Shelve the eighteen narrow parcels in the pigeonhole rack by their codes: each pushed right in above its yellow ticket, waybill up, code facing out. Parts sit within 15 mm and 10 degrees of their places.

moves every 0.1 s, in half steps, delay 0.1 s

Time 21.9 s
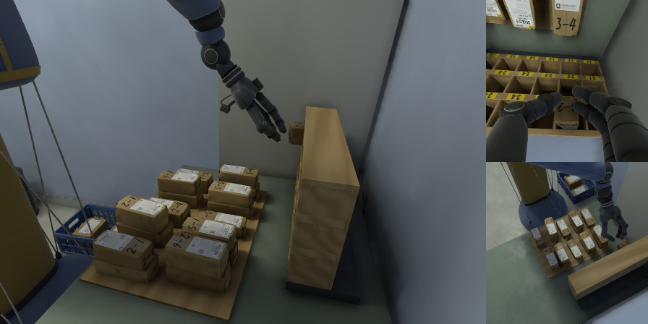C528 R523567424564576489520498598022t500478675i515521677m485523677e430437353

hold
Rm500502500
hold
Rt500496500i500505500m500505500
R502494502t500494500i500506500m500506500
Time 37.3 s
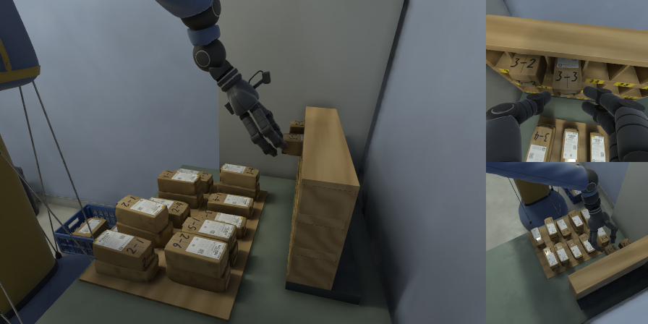C528 R521565406565576490484500401056t500460676i515538678m485539678e425443331

R484498511500502502500m500495500
R496500513500504502500t500508500i500492500m500491500
R503502518500508502500t500511500i500488500m500488500
R504502522498508502500t500511500i500489500m500488500
R506500519498506502500t500511500i500488500m500488500
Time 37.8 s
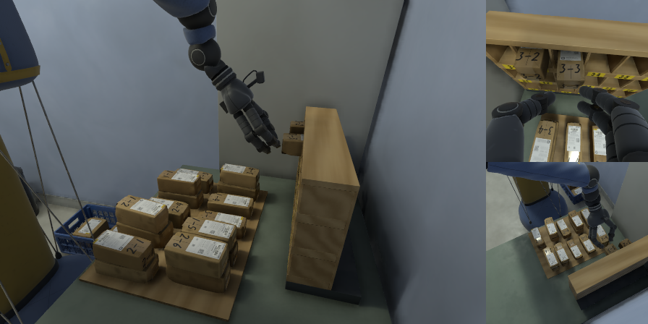C528 R518566409564576488481501402040t500468676i515531678m485531678e425443333

R508500513500504500500t500511500i500489500m500489500
R514500508t500504499i500497499m500497499
R517498505500502500500t500510497i500492498m500492498
R519496505t500515494i500488496m500488496
R517498505t500516494i500487496m500487496
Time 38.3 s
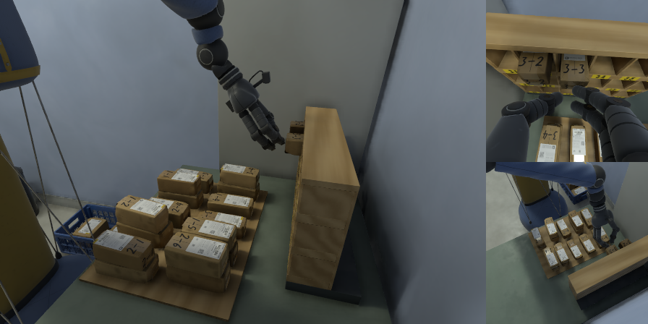C528 R522566411562577486477501403010t500484675i515517677m485516677e427445338

R513498504
R511496502t500505499i500495499m500495499
Rt500489506i500509505m500508504
Ri500511506
Ri500513506
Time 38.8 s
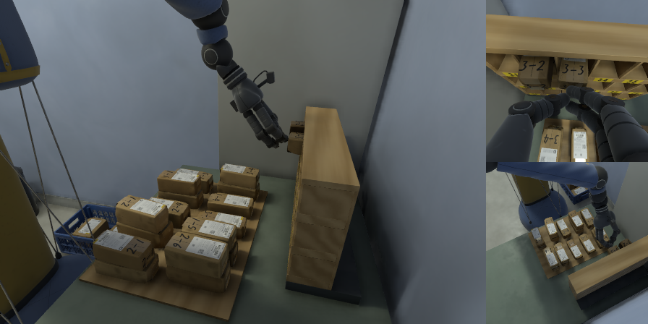C528 R524566412562577486477500403000t500493672i515508674m485508675e428446339

Ri500511505
R508500500i500510504
Rt500499500
R506500499t500498500i500511505m500502500
R496500501504506501500i500511505
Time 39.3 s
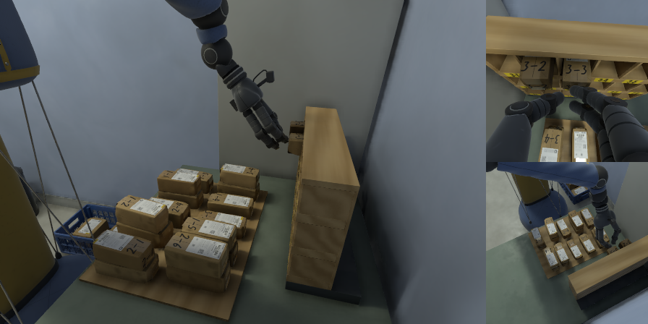C528 R524566412562577486477500403009t500483677i515514677m485515678e428446340

R480500504511512502500t500496500i500515505m500504500
R461500507517520503500i500513503
R446496514521526504500t500497500i500501499m500503500e497512486
R448496514521530504500t500497500i500496497m500503500
R460498516521532506500t500497500m500504500
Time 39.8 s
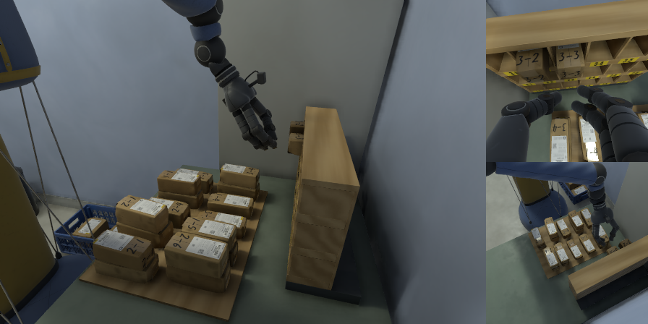C528 R516567413558580486462512408021t500479677i515527681m485519678e427447337

R474504513520534507500t500497500m500503500
R484506511518536507500t500497500i500500499m500503500
R488506510516536507500
R490504510516534507500t500497500i500502500m500503500
R487504508518534507500i500502500
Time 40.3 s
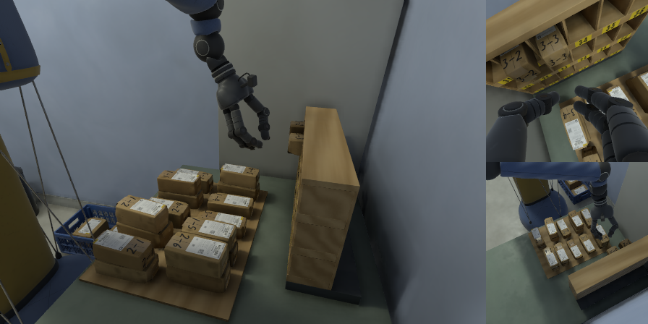C528 R510568416549586484435523428026t500475677i515523678m485523678e428452338

R487504507518536507500t500497500i500503500m500503500
R487504507516536507500e505510517
R487506508516534507500t500498500i500503500m500502500e506488523
R490504510516534507500e503490516
R488504510518534507500t500498500i500503500m500503500e503508507
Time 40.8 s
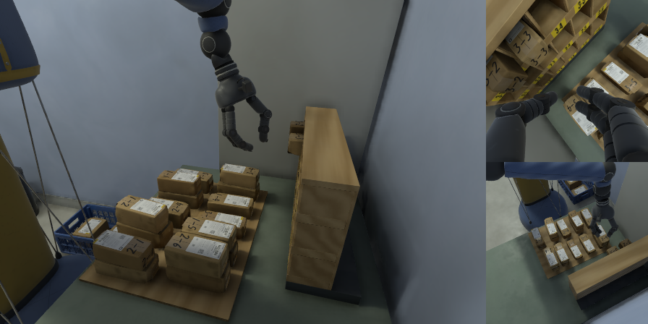C528 R507571417539591484415528456033t500472677i515527678m485527678e429454341

R487504508518534507500t500498500m500502500e501498506
R487504507518534507500t500497500i500503500m500503500e501494506
R487504508518534507500e500508500
R489502506518536507500t500497500i500503500m500503500
R487506507518536507500
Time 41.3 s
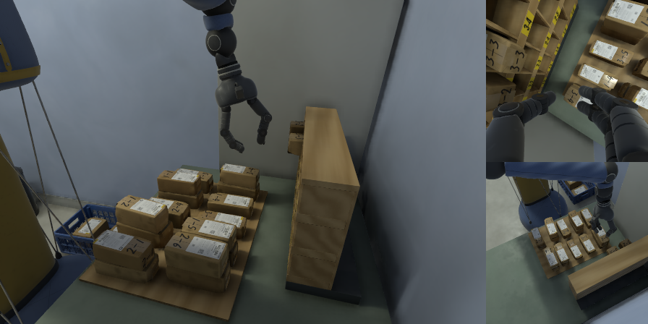C528 R504572419528595488404527489039t500468677i515530678m485530678e429453342

R489506506516534507500t500497500i500502500m500503500
R487506508516534507500
R489506508515534505500t500498500i500502500
R493506507511536506500
R497508507505538507500t500499500i500502500m500502500e507488529
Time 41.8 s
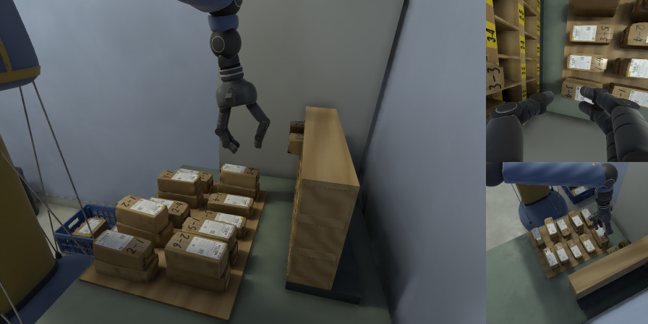C528 R501574421520598495405521523046t500465677i515533679m485533678e428460339

R502508510503538507500t500499500e514474542
R504504509501538506500t500498500i500502500e510474545
R501508506501538508500e510488541
R501508506501538508500t500498500i500502500m500502500e508482543
R503506506503538506500e508474545
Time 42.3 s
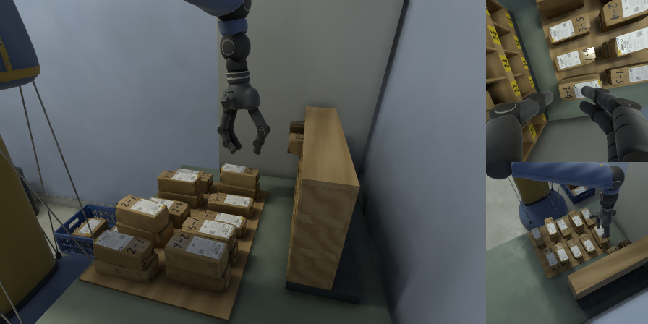C528 R502577422511599492418514555050t500463677i515535679m485535679e431456347

R501510506503538506500t500498500i500502500m500502500e508492541
R503502506501538506500e506506533
R501510506501538508500t500498500i500502500m500502500e506518533
R503508507503538507500e506518529
R505506505503538506500t500498500i500502500m500502500e504512532
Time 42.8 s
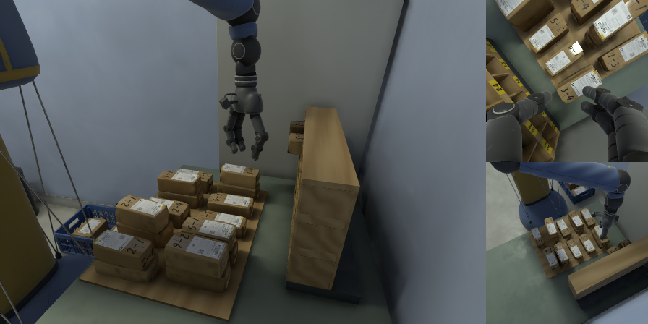C528 R503580423502600492441508580054t500461677i515538679m485537679e432454356

R501510506501538506500t500499500e505520528
R501508506501538508500t500498500i500502500m500502500e505526528
R503504506501540508500e506510529
R499514506501540508500t500498500i500502500m500502500e506514529
R501506506501538506500
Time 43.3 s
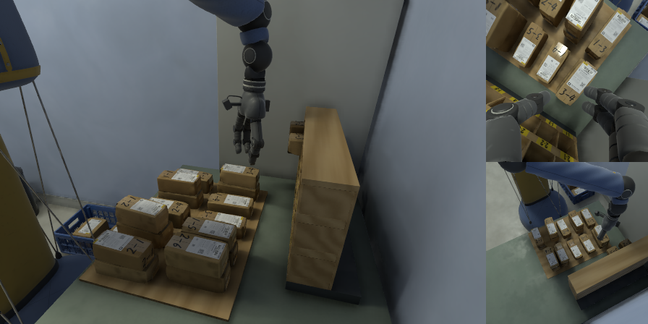C528 R504583424493600495472503596058t500459677i515540679m485540678e433457362

R501508506503538506500t500498500i500502500m500502500e504522520
R501510504503538506500e501526518
R503506504503538506500t500498500i500502500m500502500e501524516
R501512504501538508500e502522520
R501510506501538506500e501514518
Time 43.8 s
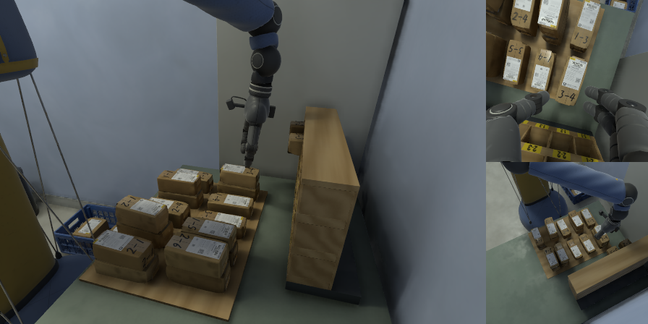C528 R505585425486599501506500600063t500457677i515542678m485542678e433460365

R501504506501530506500t500499500
R501498504503522504500
hold
R496500503500504500500
hold
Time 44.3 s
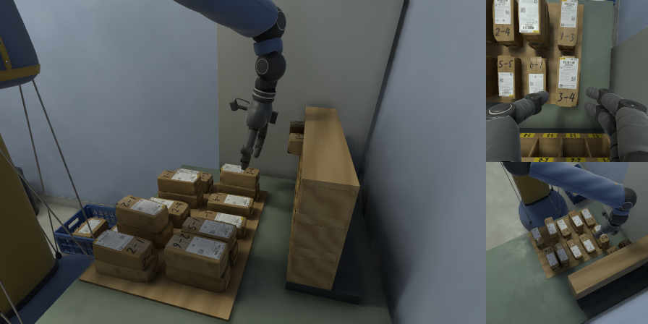C528 R505587426483598505527499596064t500456677i515542678m485542678e433463365

R498498502
hold
R502508500501500504500
R504516499501500508500t500501500
R508530500502500512500
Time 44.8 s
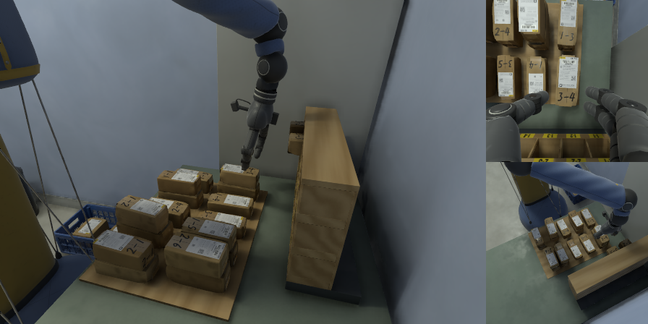C528 R506588426482598506527500596064t500456677i515542678m485542678e434463366

R510538500503500514500e502552597
R509538502502500512500e498548600
R506530501501500508500i500499500e495542584
R500524500
R496524501
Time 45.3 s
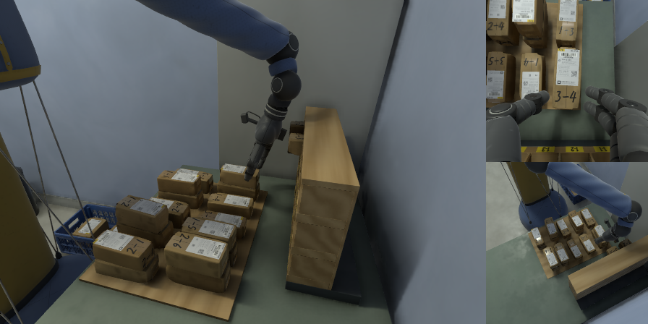C528 R509597426472596508527500596063t500456677i515542678m485542678e434473384

R496518499
R496512501
R494504501
hold
R494498501
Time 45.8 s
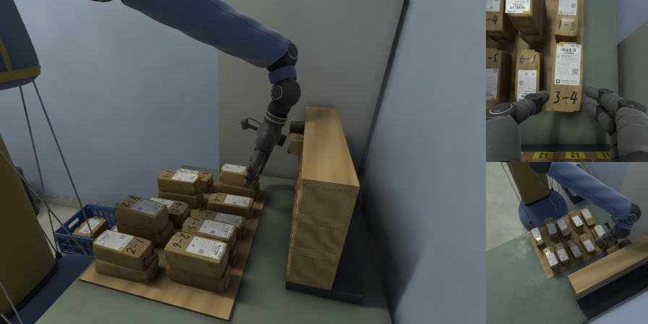C528 R509601426472596508527500596063t500456677i515542678m485542678e433477387

Rt500504500i500495500m500495500
Rt500512500i500488500m500488500
Rt500505499i500496499m500496499
Rt500500499i500497500m500497500
Rt500505499i500495499m500496499
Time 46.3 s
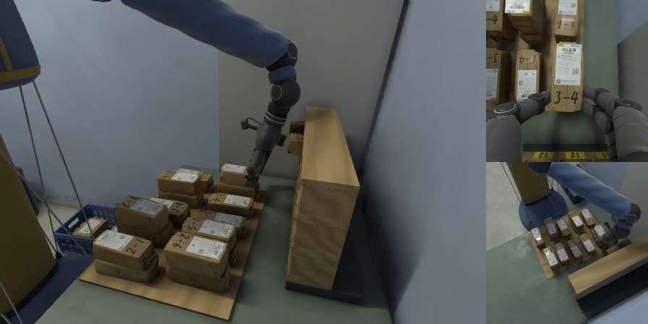C528 R509601426472596508527500596052t500462677i515536678m485537678e433477387

Rt500513497i500490498m500490498
Rt500520495i500486496m500485496
Ri500486496
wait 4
R492496500
hold
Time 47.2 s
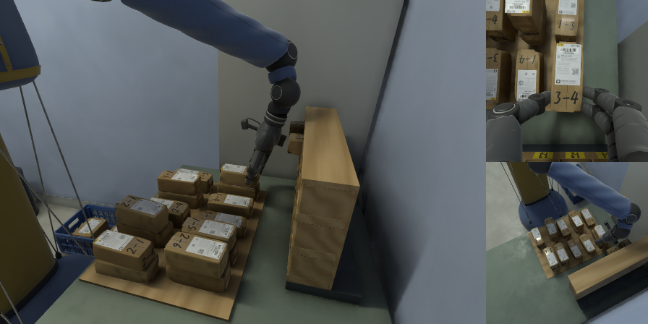C528 R509601426472596508527500596048t500463676i515534678m485535678e433477387

hold
R494498499
hold
hold
R492490501500498500500
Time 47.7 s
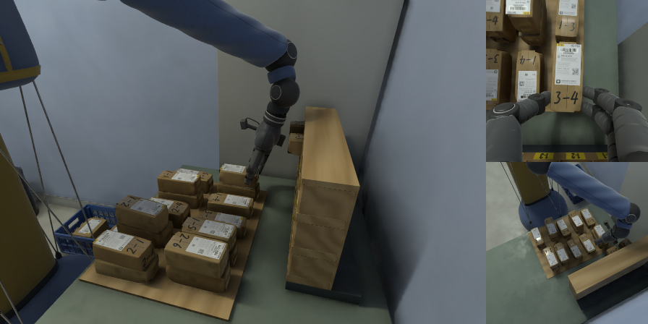C528 R508601426472596508527500596048t500463676i515534678m485535678e433476385

R488480500
R480466502500496498500
R476454502501496496500
R474446503501494496500
R472448501501490496500
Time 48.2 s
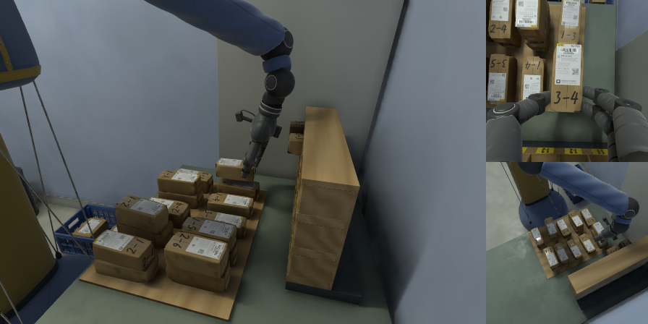C528 R505594426474596507524499597048t500463676i515534678m485535678e434469377

R476454500501482496500
R481464495503476495500
R484472493503470493500
R486476488502466491500
R486476488502462491500
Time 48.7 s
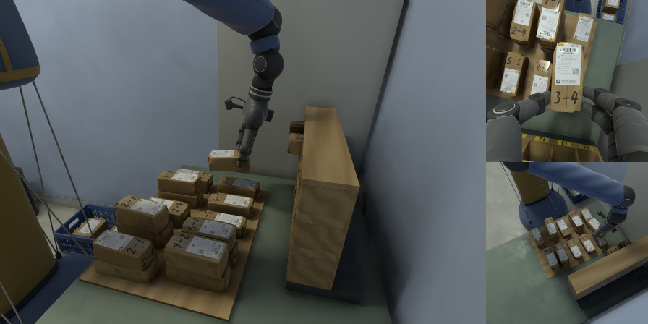C528 R500585424479598504504497600048t500463676i515534678m485535678e433458365

R486476488502462491500
R486476488502462491500e495460483
R484478489502464491500
R485476486502464491500
R485476486502462491500
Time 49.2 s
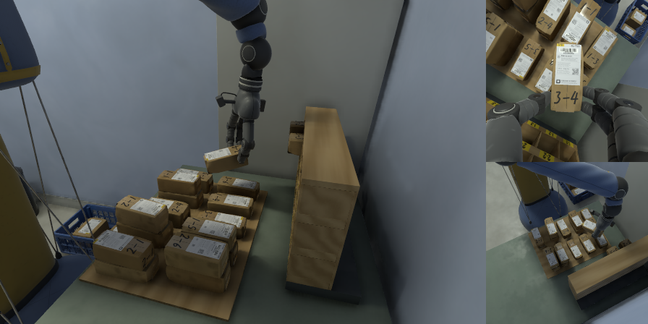C528 R497580421487599500470496595048t500463676i515534678m485535678e432447358

R486476488502462491500
R485476486502462491500
R486476488502464489500
R486478488502464489500
R488480488502464491500e488466482
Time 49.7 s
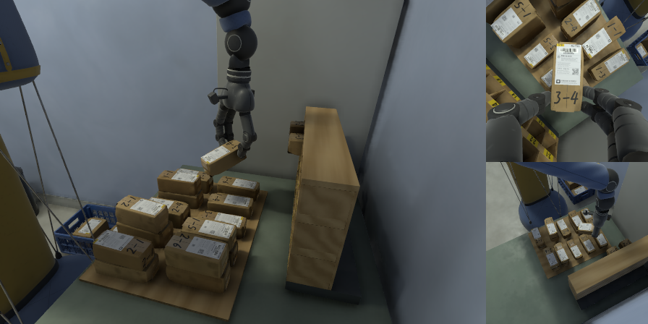C528 R494574417496600499440498580048t500463676i515534678m485535678e429437350

R488482488501462494500
R492482487499462494500
R493486487497462494500e495492487
R496488489497462496500e499508482
R496490489495462497500e498502488
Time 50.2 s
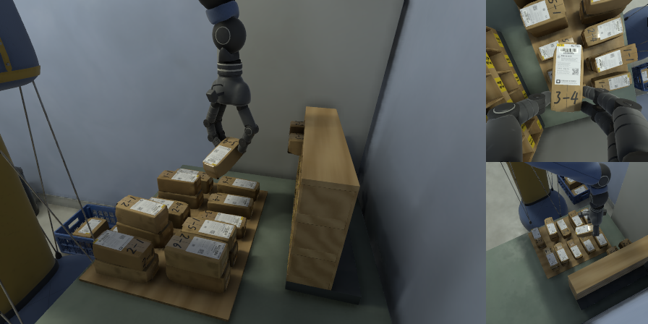C528 R492571413502600499416503554048t500463676i515534678m485535678e426428345

R494490489495462497500
R494488491495462495500
R494486491495462495500e495500483
R494486489495462495500e496508476
R495490485495462495500
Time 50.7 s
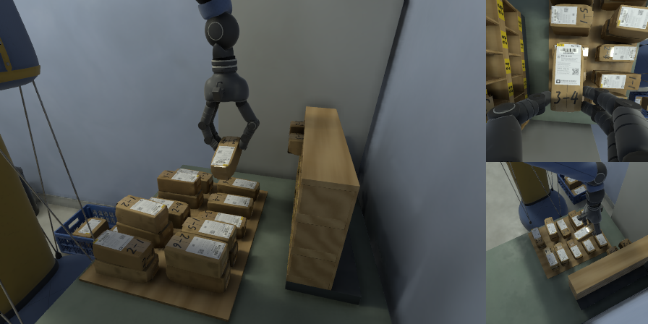C528 R491569409507600497403508522048t500463676i515534678m485535678e424426342

R495490487495462495500
R494488489495462497500
R494486491495462497500
R494488489495462497500
R496488489495462495500e493508471
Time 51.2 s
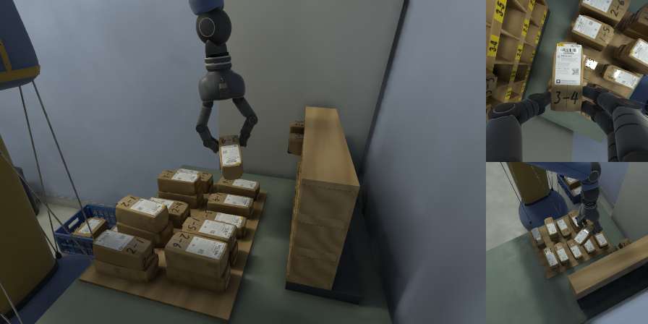C528 R490567405512599496401511487048t500463676i515534678m485535678e422422338

R498488488497462494500e494512467
R497492486495462497500e494502479
R504490487493464497500e495488497
R506492491493464495500e496504491
R512490490491462496500e499516482
